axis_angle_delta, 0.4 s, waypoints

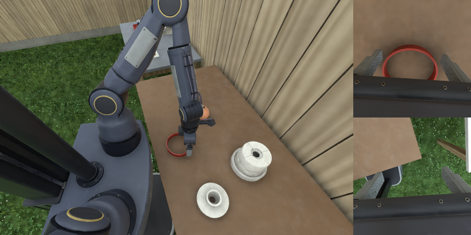R 375 -424 255, 0 0 -100, 0 -100 0, 110. L 339 148 33, 0 0 -100, -9 -100 0, 110. Base. Camera 265 -208 681, 4 61 -79, 100 -8 -2

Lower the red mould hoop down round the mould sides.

right position: 0.0 0.0 0.0; rotation: 0.09 -1.00 -0.01 0.1
left position: -0.6 0.1 -1.9
base: 0.0 0.0 0.0
